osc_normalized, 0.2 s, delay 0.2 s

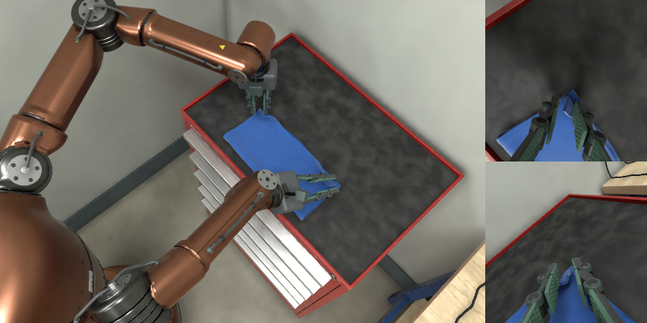R 735 354 205, 81 38 -46, 29 -92 -25, 23. L 543 579 207, 7 0 -100, 100 -2 7, 23. Camera 539 -53 1177, -3 43 -90, 100 7 0

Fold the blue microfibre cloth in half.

[0.042, -0.159, 0.174, 0.000, 0.000, 0.000, 0.51, 0.110, -0.177, 0.086, 0.152, -0.034, -0.137, 0.61]
